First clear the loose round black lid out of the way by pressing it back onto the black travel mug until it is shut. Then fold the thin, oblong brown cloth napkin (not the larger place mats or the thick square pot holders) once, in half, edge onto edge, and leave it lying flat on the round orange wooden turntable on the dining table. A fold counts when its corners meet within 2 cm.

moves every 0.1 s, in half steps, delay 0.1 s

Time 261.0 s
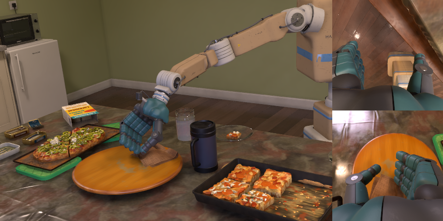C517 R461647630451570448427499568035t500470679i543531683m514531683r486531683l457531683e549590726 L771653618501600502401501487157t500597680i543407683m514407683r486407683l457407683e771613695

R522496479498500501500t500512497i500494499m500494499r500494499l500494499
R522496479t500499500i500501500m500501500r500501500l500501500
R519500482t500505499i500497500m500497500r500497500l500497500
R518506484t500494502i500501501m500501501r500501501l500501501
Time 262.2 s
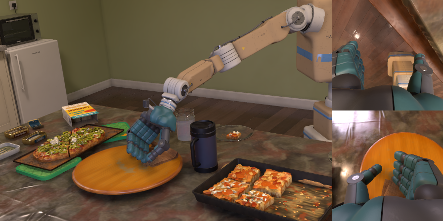C517 R467651622451570448427500568033t500469680i543529684m514529684r486529684l457529684e553594720 L771653618500600502401501487157t500597680i543407683m514407683r486407683l457407683e771613695

R505496502
R507500502
R507502502
R506500504
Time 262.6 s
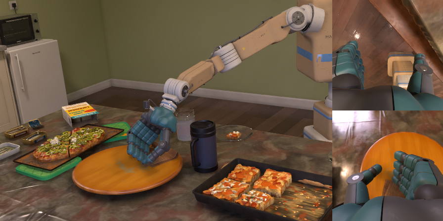C517 R467652621451570448427500568034t500469680i543529684m514529684r486529684l457529684e554594719 L771653618501600502401501487157t500597680i543407683m514407683r486407683l457407683e771613695

hold
hold
R504494505
hold
hold
